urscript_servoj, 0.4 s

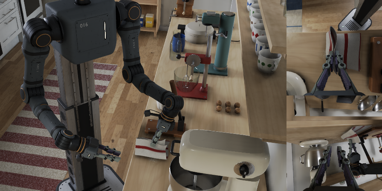R joints -13 12 100 70 -62 -67, 446 -95 1005, 41 78 -48, -82 54 17, 18. L joints 8 -4 89 17 -105 49, 436 115 966, -14 -34 -93, -72 68 -14, 3. Torso joints 934. Camera 1395 -634 2078, -67 48 -57, 57 82 1
servoj([-0.2326, 0.2024, 1.7447, 1.2294, -1.0892, -1.1633]) # right
rq_move(213) # right
servoj([0.1443, -0.0723, 1.5569, 0.2894, -1.8320, 0.8629]) # left
rq_move(248) # left
set_torso([0.934])

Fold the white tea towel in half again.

servoj([-0.2344, 0.2010, 1.7464, 1.2280, -1.0874, -1.1640]) # right
servoj([0.0945, -0.0508, 1.5868, 0.2052, -1.9085, 0.8737]) # left
rq_move(241) # left
